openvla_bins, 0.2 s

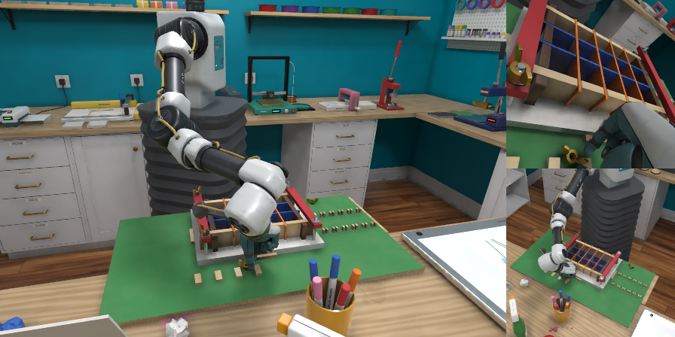R -1 211 746, -2 92 39, 23 -38 90, 5, tips 15 32 124, 15 61 126, 6 44 75, -10 40 66, -22 39 60. Base. Camera 522, 2 -92 -39

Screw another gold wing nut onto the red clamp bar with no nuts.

128 128 128 128 128 128 0 127 131 128 129 124 128 128 128 128 128 128 128 128 128 128 128 128 128
